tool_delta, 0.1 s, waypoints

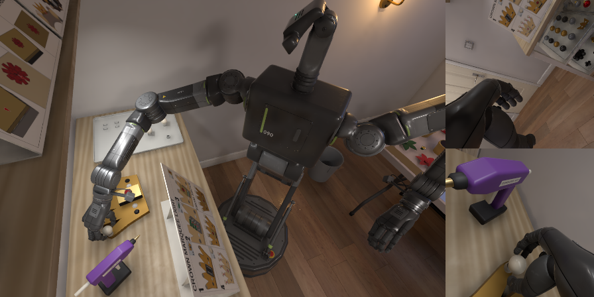R -380 837 316, 0 100 1, -39 1 -92, 38, tips 15 20 124, 24 73 126, 6 73 125, -10 40 65, -21 38 58. L 566 734 258, 4 89 -45, 94 11 32, 60, tips 15 -9 124, 21 -84 125, 4 -84 125, -12 -85 122, -27 -84 111. Base. Camera 896, 4 75 66, 100 -5 0

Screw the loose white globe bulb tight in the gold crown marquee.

R500502499499501480499t500500500i500500500m500500500r500500500l500500500 L500500500t500500500i500500500m500500500r500498500l499497498 B500500500
